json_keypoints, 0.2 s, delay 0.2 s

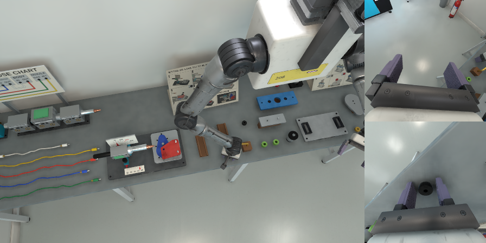R 166 -177 17, 0 1 -100, -52 -86 0, 46. L 372 277 320, 59 -58 -56, -73 -69 -6, 94. Base. Camera 538 -514 1411, -42 8 -91, 21 98 -1
{"right": {"points": [165.9, -177.9, 136.7, 182.7, -149.1, 16.8, 148.8, -205.4, 16.6]}, "left": {"points": [301.5, 347.0, 387.4, 330.9, 238.4, 316.7, 413.6, 316.5, 323.0]}, "base": [0.0, 0.0, 0.000]}

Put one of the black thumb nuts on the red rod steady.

{"right": {"points": [165.9, -177.9, 136.8, 171.0, -168.6, 16.9, 160.4, -186.0, 16.8]}, "base": [0.1, 0.0, 0.000]}
